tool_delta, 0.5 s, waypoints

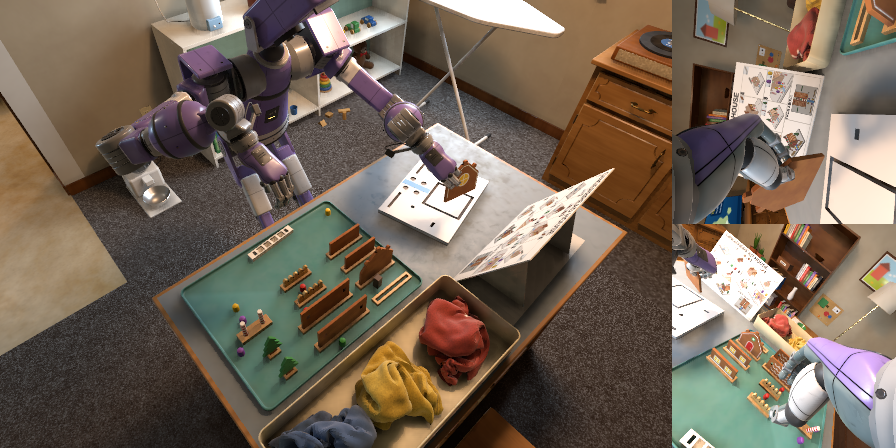R -148 723 723, 0 100 0, 79 0 -61, 41, tips 15 19 124, 21 75 126, 4 75 126, -13 75 122. L 327 837 884, 60 77 24, -41 3 91, 2, tips 16 -38 124, 22 -55 125, 5 -53 125, -10 -43 55. Base. Camera 1816, 0 76 65, 100 1 0

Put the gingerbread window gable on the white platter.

R500500500t500500500i500500500m500500500r500500500 L485472530471499464498t498469485i498516493m500516490r500500500 B500500500
